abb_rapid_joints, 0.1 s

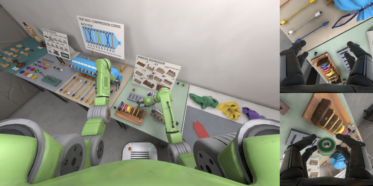R joints -9 -27 47 88 66 -113 -55, 437 -15 131, 16 53 -84, -33 83 46, 51, tips 18 -33 147, 18 33 147, -18 34 147, -18 -34 146. L joints 4 9 47 54 126 135 -108, 585 244 169, 7 5 -100, 60 -80 0, 110, tips 18 63 147, 18 -63 147, -18 -62 147, -18 63 147. Torso joints 808. Base. Head 0 57. Camera 103 1 821, 54 0 -84, 0 -100 0
T_ROB_R: MoveAbsJ [-9.1,-26.6,47.2,88.1,66.5,-112.6,-55.2], vmax, fine, tool0;
T_ROB_R: g_MoveTo 50.8;
T_ROB_R: Set_thumb [18.4,-33.4,146.5];
T_ROB_R: Set_index [18.4,33.4,146.8];
T_ROB_R: Set_middle [-18.4,34.1,146.8];
T_ROB_R: Set_ring [-18.4,-33.9,146.4];
T_ROB_L: MoveAbsJ [3.8,9.5,47.5,53.8,126.5,135.2,-108.2], vmax, fine, tool0;
T_ROB_L: g_MoveTo 109.9;
T_ROB_L: Set_thumb [18.3,63.2,146.9];
T_ROB_L: Set_index [18.4,-62.7,146.8];
T_ROB_L: Set_middle [-18.4,-62.2,146.9];
T_ROB_L: Set_ring [-18.4,63.0,147.1];
Set_torso [807.7];
Set_base [0.0,0.0,0.0];
Set_head [0.1,57.2];

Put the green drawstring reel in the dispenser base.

T_ROB_R: MoveAbsJ [-12.2,-26.1,46.7,89.1,64.7,-113.6,-60.3], vmax, fine, tool0;
T_ROB_R: g_MoveTo 50.6;
T_ROB_R: Set_thumb [18.4,-33.6,146.5];
T_ROB_R: Set_index [18.4,33.0,146.2];
T_ROB_R: Set_middle [-18.4,24.1,144.8];
T_ROB_R: Set_ring [-18.4,-24.7,144.7];
T_ROB_L: g_MoveTo 110.2;
T_ROB_L: Set_index [18.4,-62.9,146.7];
T_ROB_L: Set_middle [-18.4,-61.7,146.8];
T_ROB_L: Set_ring [-18.4,63.3,147.0];
Set_base [0.0,-0.1,0.0];
Set_head [-0.1,57.2];
